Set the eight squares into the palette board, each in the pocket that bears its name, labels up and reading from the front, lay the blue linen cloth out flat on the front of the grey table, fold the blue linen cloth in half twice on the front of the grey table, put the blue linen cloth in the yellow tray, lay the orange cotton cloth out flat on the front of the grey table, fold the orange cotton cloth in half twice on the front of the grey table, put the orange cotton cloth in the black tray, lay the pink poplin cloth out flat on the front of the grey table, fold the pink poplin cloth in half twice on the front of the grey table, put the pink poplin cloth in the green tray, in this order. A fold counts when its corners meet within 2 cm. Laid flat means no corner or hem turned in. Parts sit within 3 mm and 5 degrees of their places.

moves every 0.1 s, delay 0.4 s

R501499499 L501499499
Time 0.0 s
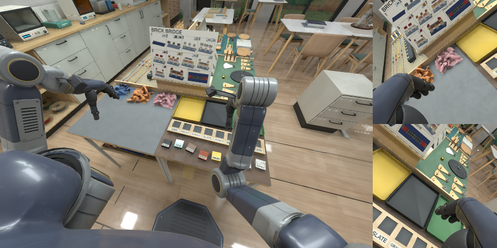C551 R544600337500600500526500597096t515488623i521606624m504606625r487607622l472604602e536616277 L424586337500600500474500403096t515512623i521394624m504394625r487393622l472396602e389596274 E515551

hold
Ri501500500r500489501l500498501
Ri502500500m501500500r500458494l502476507
Rm502500500r502437467l506446496
Rr503452448l507440467
Ri501500500l505464455
Rl501491467
Rl500501486
Rt500501500i500499500m500499500r500500495l500501495
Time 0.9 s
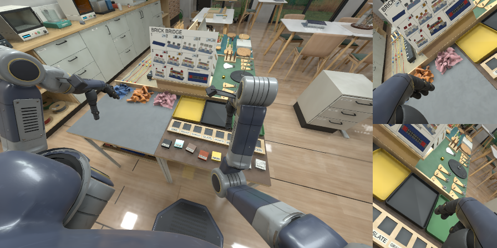C551 R544599337500600500526500597096t515488623i523605624m505606625r489548600l476560604e536616277 L424586337500600500474500403096t515512623i521394624m504394625r487393622l472396602e389596274 E515551

R500504497t500509501i500488501m500491500l500501497
R500511495t500512501i500485501m500488500
R500520492t500513501i500489500m500488500
R499529489t500505500m500495500
R498536486t500504500m500495500
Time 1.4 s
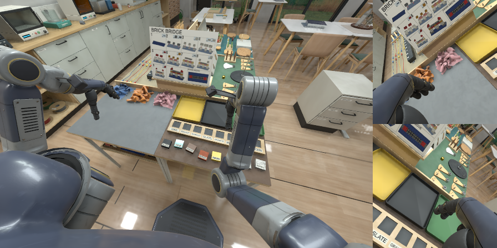C551 R544600337500600500526500597096t515489623i524604625m506605625r490540568l479539561e536616277 L424586337500600500474500403096t515512623i521394624m504394625r487393622l472396602e389596274 E515551

R499540485t500505500i500497500m500498500
R498542485500499500500t500511501i500495501m500495500r500501498l501500498
R496542487t500501500i500501500m501499500r500501500l501500500
R496542487t500497500i500502500r500500501
R498541486m500501500l500500501
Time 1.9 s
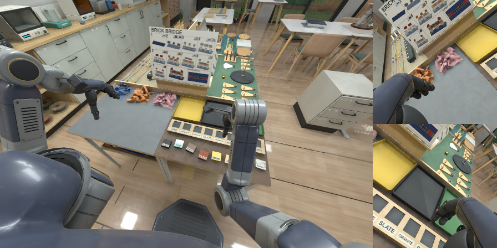C551 R544615332500600500526500597072t515503624i524590625m506591625r490540566l478539560e538625265 L424586337500600500474500403096t515512623i521394624m504394625r487393622l472396602e389596274 E515551

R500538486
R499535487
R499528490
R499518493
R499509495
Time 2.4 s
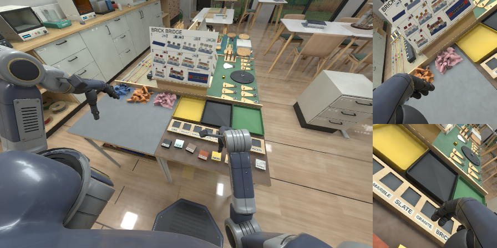C551 R542638325500600500525500597069t515505625i524589625m506589625r490540566l479539560e546635243 L424586337500600500474500403096t515512623i521394624m504394625r487393622l472396602e389596275 E515551

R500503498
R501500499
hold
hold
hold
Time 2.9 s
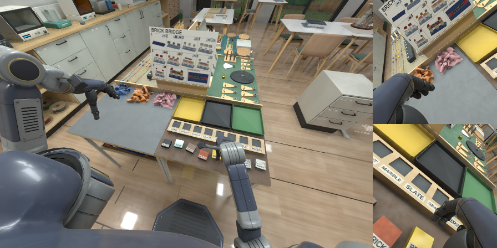C551 R541649321500600500525500597070t515505625i524589625m506589625r490540566l479539560e552637231 L424586337500600500474500403096t515512623i521394624m504394625r487393622l472396602e389596275 E515551

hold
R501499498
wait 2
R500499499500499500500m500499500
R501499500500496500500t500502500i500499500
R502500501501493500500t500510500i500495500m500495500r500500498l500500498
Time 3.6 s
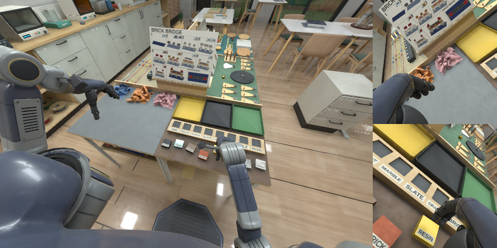C551 R541649321500600500525500597070t515505625i524589625m506589625r490540566l479539560e552637231 L424586337500600500474500403096t515512623i521394624m504394625r487393622l472396602e389596275 E515551

R502500501501489500500t500503500i500498500m500498500r500500499l500500499
R502501502500486501500t501511499i500494500m500494499r500500498l500500499
R502501503500483501500t500496500i500502500m500502500r500500501l500500501
R502501502500482500500
R502501502500482500500
R502501502501482500500i500501500m500501500
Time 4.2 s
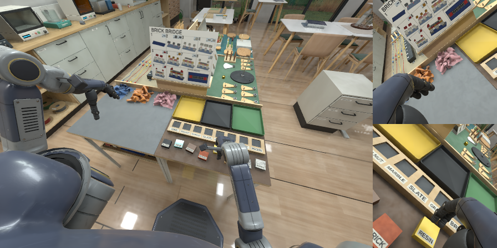C551 R542649322501600500514500599060t515511625i524586625m506586625r490540565l479539558e553637230 L424586337500600500474500403096t515512623i521394624m504394625r487393622l472396602e389596275 E515551

R503500502501482500500
R503501503500482500500
R502502503500482500500
R502502503500482500500
R502501503500482500500
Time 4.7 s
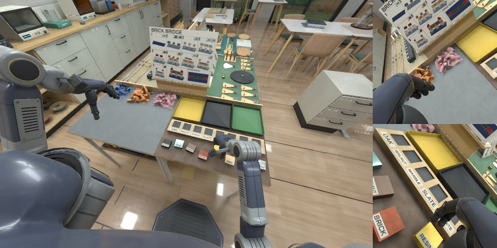C551 R542650324500600500481500598066t515507625i524587625m506588625r490540566l478539559e552637232 L424586337500600500474500403096t515512623i521394624m504394625r487393622l472396602e389596275 E515551

R502501503500482500500
R502501503500482500500
R503501503500482501500
R503502503500482501500
R502502502500482500500
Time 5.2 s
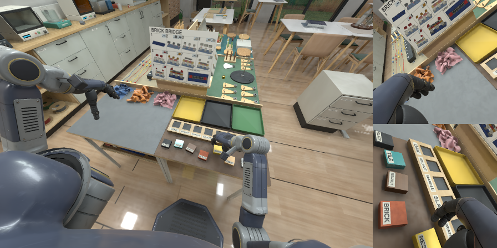C551 R543650326500600500449500586066t515507625i524587626m506588625r490540566l478539559e551637239 L424586337500600500474500403096t515512623i521394624m504394625r487393622l472396602e389596275 E515551

R502502502500482500500e498494520
R503502503500482500500
R502502503500482500500
R503501502500482500500
R502501502500483500500
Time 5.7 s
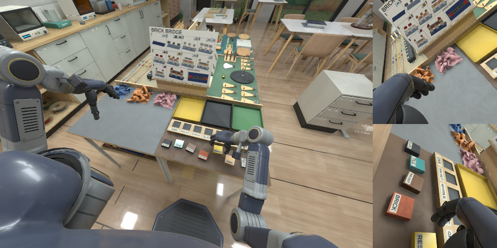C551 R544652328500600500423500563066t515507625i524587626m506588625r490540566l478539559e551635248 L424586337500600500474500403096t515512623i521394624m504394625r487393622l472396602e389596275 E515551

R501501502500486500500
R502501501500490500500
R502500500500493500500
hold
hold
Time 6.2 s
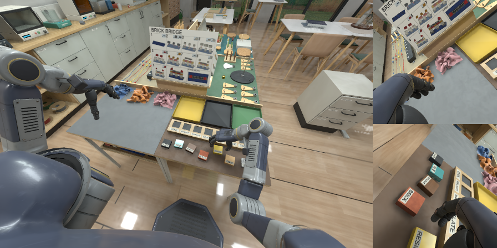C551 R545653330500600500406500534066t515507625i524587626m506588625r490540566l478539559e552631258 L424586337500600500474500403096t515512623i521394624m504394625r487393622l472396602e389596274 E515551

hold
R500502499
R500505500
R500508500
R500510499
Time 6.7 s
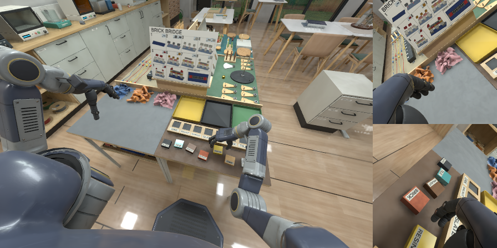C551 R546653330500600500403500523066t515507625i524587626m506588625r490540566l478539559e553630261 L424586337500600500474500403096t515512623i521394624m504394625r487393622l472396602e389596274 E515551

R500511497
R500510497
R500507498
R500504499
hold
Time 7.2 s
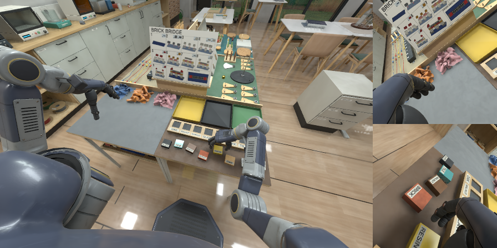C551 R545657330500600500403500523066t515507625i524587626m506588625r490540566l478539559e553630260 L424586337500600500474500403096t515512623i521394624m504394625r487393622l472396602e389596274 E515551

hold
hold
Rt500507500i500492500m500492500
Rt500510500i500489500m500488500
Rt500510500i500489500m500489500
Rt500503500i500495500m500495500
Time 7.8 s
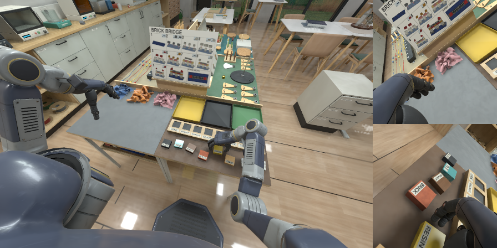C551 R545660330500600500403500523066t515507625i524587626m506588625r490540566l478539559e553631258 L424586337500600500474500403096t515512623i521394624m504394625r487393622l472396602e389596274 E515551

Rt500498500i500499500m500499500
Rt500507499i500497499m500497499r500500499l500500499
Rt501516497i499492499m500493498r500500497l501500497
Rt502521496i499490498m500490497
Ri499490498r500500497l501501497
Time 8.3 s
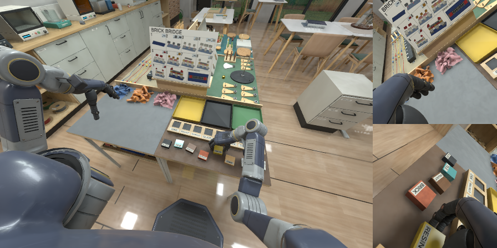C551 R545660330500600500403500523047t515514625i524576626m506576626r490540566l478539559e553631258 L424586337500600500474500403096t515512623i521394624m504394625r487393622l472396602e389596274 E515551

Rt501520496i499487498m500488497r500500497
Rt501518496i499488498r500500497l500500498
Rt501517497i499489499m500490498r500500497l500500498
Rt501517497i499491498m500492498r500500497l500500498
R500496499t501515498i499493499m499493499l500501498
R500490499t501513498i500494499m499494499r500501498l500501498
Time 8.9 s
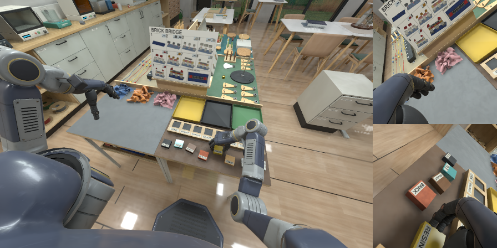C551 R545660330500600500403500523043t515517624i524575625m506575625r490540562l479540555e553631258 L424586337500600500474500403096t515512623i521394624m504394625r487393622l472396602e389596274 E515551

R501482499t501512498
R503474499t501511499i500494499m500495499r499501499l500501499
R512475501t500510499i499495499r499501499
R524485504
R534493506500501500500t500510499r500502499
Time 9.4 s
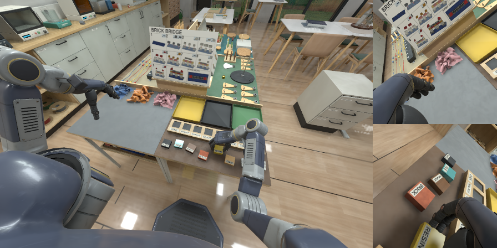C551 R545658330500600500403500523043t515516624i524574625m506574626r491540558l479541552e553631259 L424586337500600500474500403096t515512623i521394624m504394625r487393622l472396602e389596274 E515551

R537496507
R537498506500501500500t501511498
R537499506
R537500505t501512498 L500499498
R538500505500501500500i500494499m500494498
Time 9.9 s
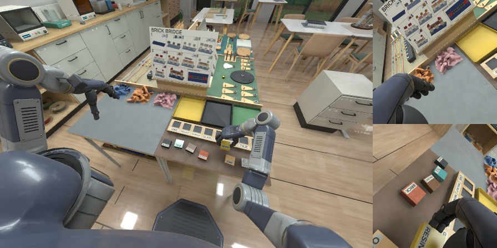C551 R554649332500600500403500524044t515515624i523574625m506574626r490542556l478542551e556628265 L424586337500600500474500403096t515512623i521394624m504394625r487393622l472396602e389596275 E515551

R538500504t501513499
R538500504500501499500e517487512
R537500504500501499500
R536499505
R534500504501501500500
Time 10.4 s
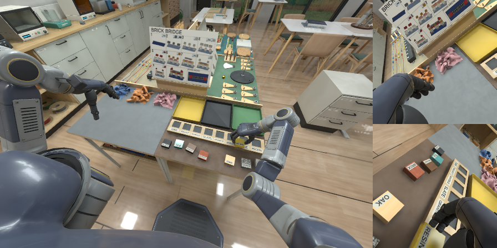C551 R575649336499600500403500525044t515516624i524574625m506574626r490543556l478542551e565622272 L424586337500600500474500403096t515512623i521394624m504394625r487393622l472396602e389596274 E515551

R531503503t501511498
R523506502500501499500m500495499
R510508500t501510499i499495500
R502507499t501512499
Ri499494499m500494498
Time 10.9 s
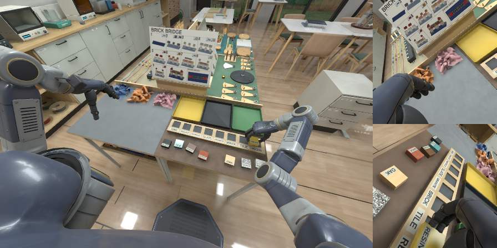C551 R594649339499600500404500527044t515516625i524574625m506574625r490543556l478542551e576614278 L424586337500600500474500403096t515512623i521394624m504394625r487393622l472396602e389596274 E515551

hold
Rt501510499i500495499m500495499
Rt501509499i500496499
R500500499
R499501499500500501500
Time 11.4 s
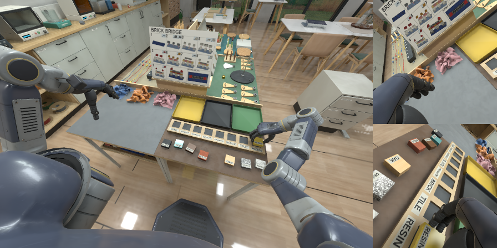C551 R600652339500600499404500528044t515516625i524574626m506574625r490543556l478542551e580612278 L424586337500600500474500403096t515512623i521394624m504394625r487393622l472396602e389596274 E515551

R499502500t500511498
R500502501500500501500i499495499
R501502500499500501500t500512498m499494498
R500501500i499494499
R500500500t501513498i500493499m500493498
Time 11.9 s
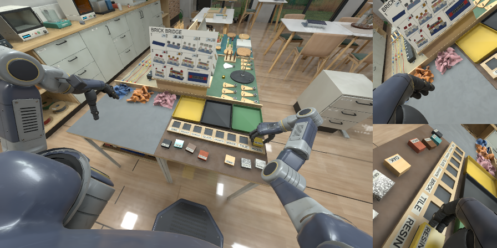C551 R600653339500600499404500528044t516515625i524574625m507574625r490543556l478542551e580612278 L424586337500600500474500403096t515512623i521394624m504394625r487393622l472396602e389596274 E515551

Rt501515498
hold
hold
R501499497505499502500t501514498
R501499496509499504500
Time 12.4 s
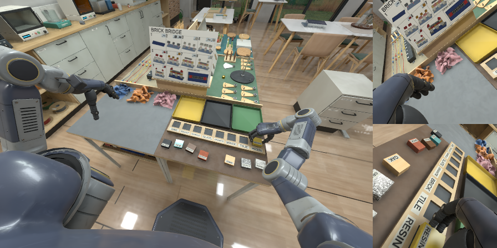C551 R600654340499600498404499528044t515516624i524574625m506574625r490543556l478542551e581611279 L424586337500600500474500403096t515512623i521394624m504394625r487393622l472396602e389596274 E515551

R501500497507500503500
R501501499t501513498i499494499
R501501499
R501500497
R501500496
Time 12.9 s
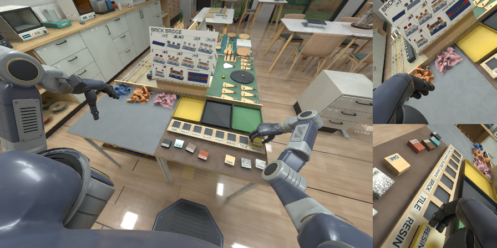C551 R600654340496600505404495527043t515516624i524574625m507574625r490543556l478542551e580613277 L424586337500600500474500403096t515512623i521394624m504394625r487393622l472396602e389596274 E515551

R501500497
R501501499498500499500
R500501500496500498500
R499501500495500497500
R499502501495500497500
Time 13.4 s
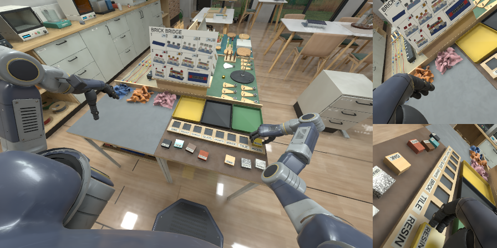C551 R600654339495600507404493527044t516516624i524574625m507574625r490543556l478542551e580614277 L424586337500600500474500403096t515512623i521394624m504394625r487393622l472396602e389596274 E515551

R499502501
R500501501
hold
hold
Rt500510499i500495500m499495499
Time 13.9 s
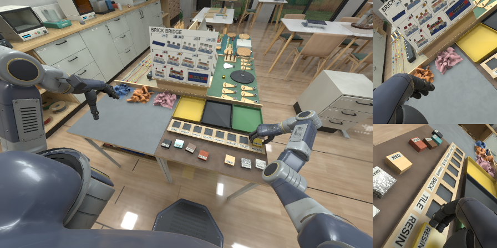C551 R600655339499600500404499527044t515516624i524574625m507574625r490543556l478542551e580612278 L424586337500600500474500403096t515512623i521394624m504394625r487393622l472396602e389596274 E515551

Rt500503500i500498500m500498500
Rt500499500i500501500m500501500
R500501499t500498500i500502500m500502500
Rt500497500i500503500m500503500
R500500499t500496500i500504500m500504500
Rt500490500i500511500m500512500r500500503l501498502
Rm500510500r500499504l501497503
Rt500497500m500507500r500498507l500498506
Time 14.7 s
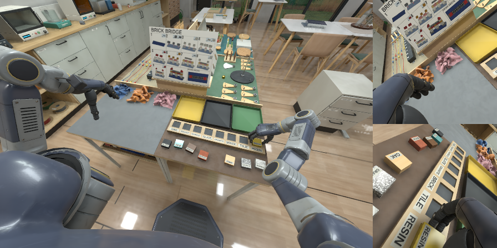C551 R600656340499600500404499527047t516514624i524576625m506576625r490543556l478542551e581612278 L424586337500600500474500403096t515512623i521394624m504394625r487393622l472396602e389596274 E515551

hold
Rr500501503l500500503
Rr500500502l501500502
R500498499
R500491498l500500502
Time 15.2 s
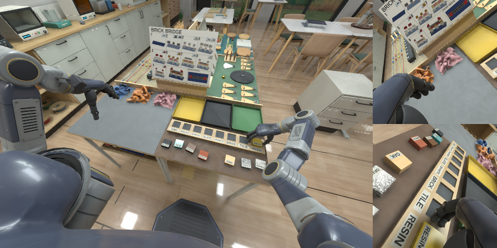C551 R600656340499600500404499527068t515505624i524587626m506587625r490541561l479539555e581612278 L424586337500600500474500403096t515512623i521394624m504394625r487393622l472396602e389596274 E515551

R500484497r500499501l500500501
R499480494500502500500
R498480490500506500500
R498487489500511500500
R499495491500516500500m500499500
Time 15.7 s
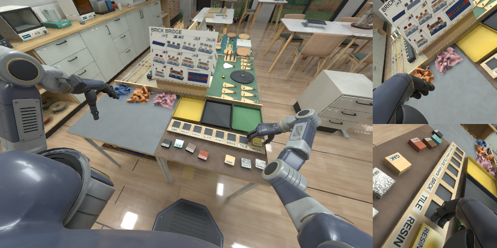C551 R600653340499600500404499527067t515506624i524587626m506588625r490541565l479539559e580612278 L424586337500600500474500403096t515512623i521394624m504394625r487393622l472396602e389596274 E515551

R499499492500518500500
R499500490500518500500
R499499488499518500500
R500498488500518500500
R499499488500518500500
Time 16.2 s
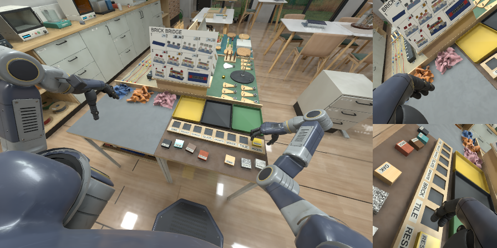C551 R600647336499600500411499545067t515506624i524587626m506588625r490540566l479539560e576616275 L424586337500600500474500403096t515512623i521394624m504394625r487393622l472396602e389596274 E515551

R499500488500518500500
R499500488500518500500e484510487
R499500487500518500500
R499500487500518500500
R499501487500518500500
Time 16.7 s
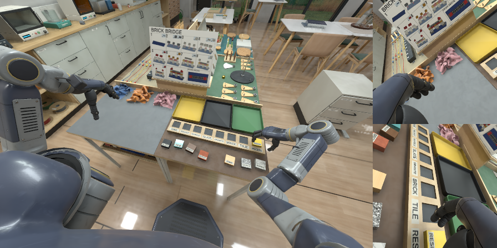C551 R599646330500600500432500573066t515506624i524587626m506587625r490540566l479539560e569624268 L424586337500600500474500403096t515512623i521394624m504394625r487393622l472396602e389596274 E515551

R499500487500518500500
R499500487500518500500
R498500487500518500500
R498500487500518500500
R499500488500518500500
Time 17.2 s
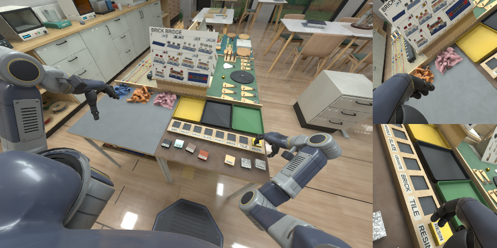C551 R598647323500600500461500592066t515506624i524587626m506587625r490540566l479539560e561631259 L424586337500600500474500403096t515512623i521394624m504394625r487393622l472396602e389596274 E515551

R499500489500518500500
R499500489500518500500
R500501489499518500500
R500501490500518500500
R500502491500518500500
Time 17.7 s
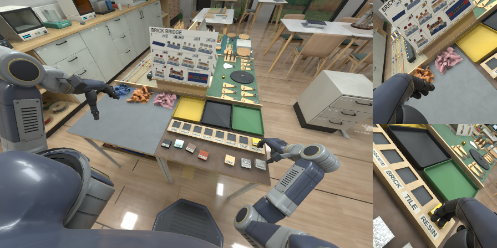C551 R597647317500600500495500600066t515506624i524587626m506587625r490540566l479539560e555635247 L424586337500600500474500403096t515512623i521394624m504394625r487393622l472396602e389596274 E515551

R499505490500514500500
R498509490500510500500
R498512492
R500512496
R501507498500500500500
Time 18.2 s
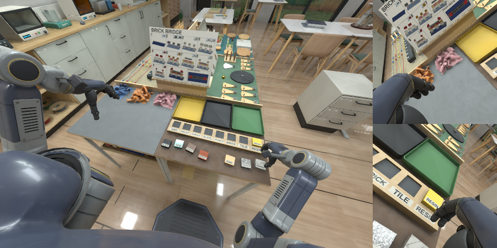C551 R597648312500600500528500596066t515506624i524587626m506587625r490540566l479539560e553637236 L424586337500600500474500403096t515512623i521394624m504394625r487393622l472396602e389596275 E515551

hold
R500500499
hold
hold
hold
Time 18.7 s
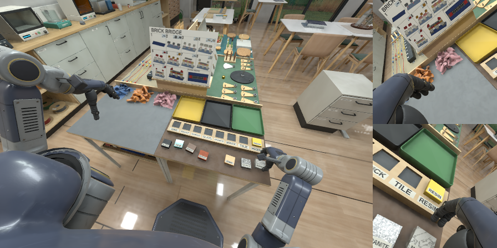C551 R596653309500600500535500594066t515506624i524587626m506587625r490540566l479539560e552637228 L424586337500600500474500403096t515512623i521394624m504394625r487393622l472396602e389596275 E515551

R500502500
R500505500
R500509500
R500512499
R501512499
R501511500
R500508500
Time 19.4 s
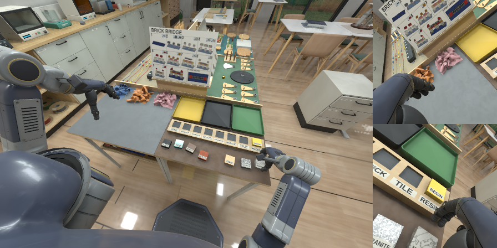C551 R596654310500600500534500594066t515506624i524587626m506587625r490540566l479539560e552637227 L424586337500600500474500403096t515512623i521394624m504394625r487393622l472396602e389596275 E515551

R500505500
hold
hold
hold
Rt500509500i500492500m500492500
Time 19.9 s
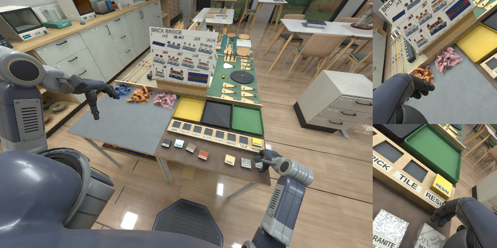C551 R596660310500600500534500594066t515506624i524587626m506587625r490540566l479539560e552637224 L424586337500600500474500403096t515512623i521394624m504394625r487393622l472396602e389596275 E515551

Rt500512500i500488500m500488500
Rt499511500i500489500m500489500
Rt500505499i499498499m500497499
Rt501512498i499496499m500495498r500501498l500500498
Rt501520496i499492498m500491497r500500497
Rt501519497i499490499r500500497l501500497
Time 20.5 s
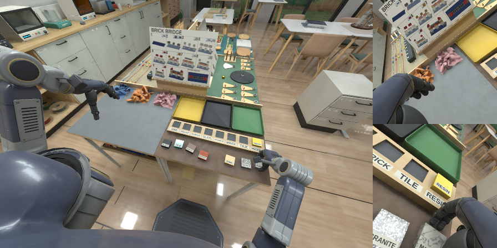C551 R596660310500600500534500594048t515515624i524578626m506578626r490540566l479539560e552637224 L424586337500600500474500403096t515512623i521394624m504394625r487393622l472396602e389596275 E515551

Rt501520496i499488498m499488497r500500497
Rr500500497l501501497
Rr500500497
Ri499490499m500490498r500500497l500500498
R501496500t501518497r500501497l500500498
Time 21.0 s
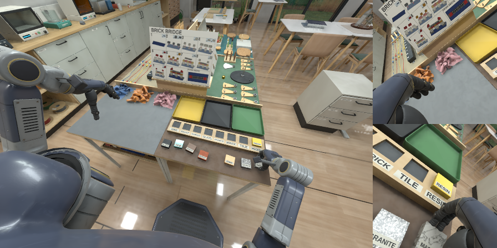C551 R596660310500600500534500594043t515518624i524576625m507576625r490540563l479539557e552637223 L424586337500600500474500403096t515512623i521394624m504394625r487393622l472396602e389596275 E515551

R501488500i500491499l500500498
R499479501t500517497m500491498l500501498
R497469502t500516497i500493499m500492498r499501499
R489471508t500514498i499494499m499493498r499501499l500501499
R476481518t501513498l500501499
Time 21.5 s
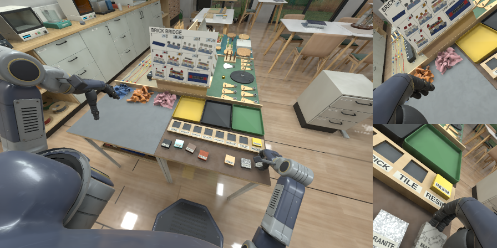C551 R596659310500600500534500594043t515518624i523576625m506576625r491541558l479540553e552637224 L424586337500600500474500403096t515512623i521394624m504394625r487393622l472396602e389596275 E515551

R467491524500499500500t501512498i499495499m500494498r500501499
R464497526
R463500525500499500500
R462500524500498500500t501514497i500493499m499493498
R461499523t501516497m499492498r500501500
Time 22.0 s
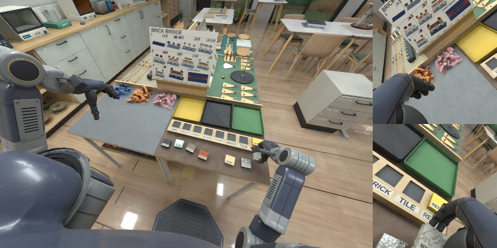C551 R589647316500600500534500594044t515517624i524576625m506576625r490542556l478541551e552637233 L424586337500600500474500403096t515512623i521394624m504394625r487393622l472396602e389596275 E515551

R461499523501499501500i500492499e491498516
R462499524501499501500t501517497i499492499m500491498
R464499524
R466500524500499500500
R466501523
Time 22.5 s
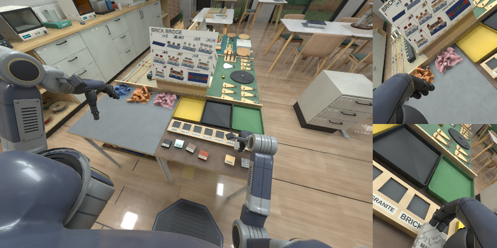C551 R568647330500600499532500595043t515518624i524576625m506576625r490543556l478541551e551637239 L424586337500600500474500403096t515512623i521394624m504394625r487393622l472396602e389596274 E515551

R464501523501499500500
R463501524501498500500
R464500524t501516497m500492498
R465500523
R466500523500499500500
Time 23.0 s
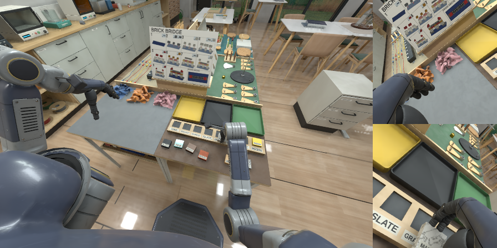C551 R548647343500600500531500595043t515518624i524576625m506576625r490543556l478541551e546634249 L424586337500600500474500403096t515512623i521394624m504394625r487393622l472396602e389596274 E515551

R465499523
R468501521501499500500
R472506517
R481510511
R492512505
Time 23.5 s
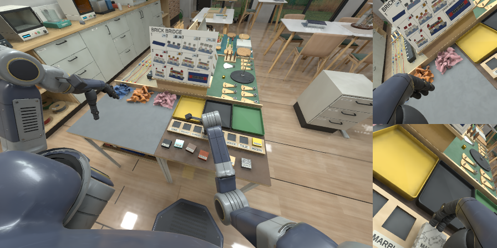C551 R528648357500600499529501596043t515518624i524576625m506576625r490543556l478541551e539628260 L424586337500600500474500403096t515512623i521394624m504394625r487393622l472396602e389596274 E515551

R499509500
hold
R501500499
hold
R501499499
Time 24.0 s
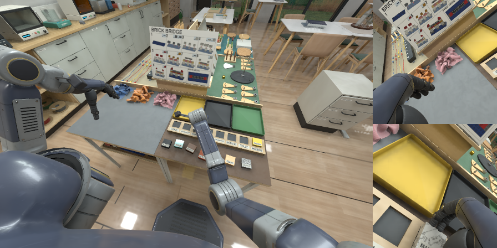C551 R517653364501600500528500596043t515518624i524576625m506576625r490543556l478541551e534623267 L424586337500600500474500403096t515512623i521394624m504394625r487393622l472396602e389596274 E515551

R502498499502500502500
R502499498507499504500
R502500498508499504500
R501501498
hold
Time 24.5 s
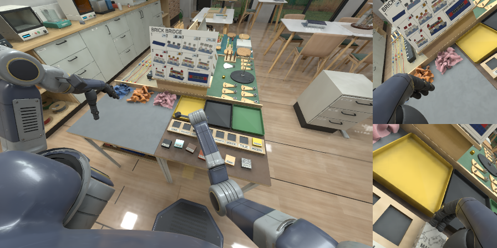C551 R517653364500600500528500596043t515518624i524576625m506576625r490543556l478541551e534623266 L424586337500600500474500403096t515512623i521394624m504394625r487393622l472396602e389595274 E515551

R501499499
R502499497
R503499496
R502499496499500500500
R501500498497500499500
